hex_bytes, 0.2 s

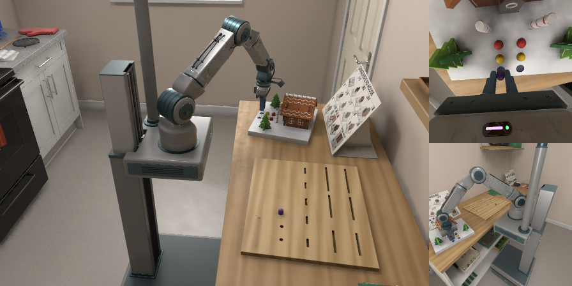R 228 923 1736, 0 100 0, -34 0 -94, 18. Base. Camera 984, -1 55 84, 100 1 0

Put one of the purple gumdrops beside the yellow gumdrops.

80880986F800800800D97800800800
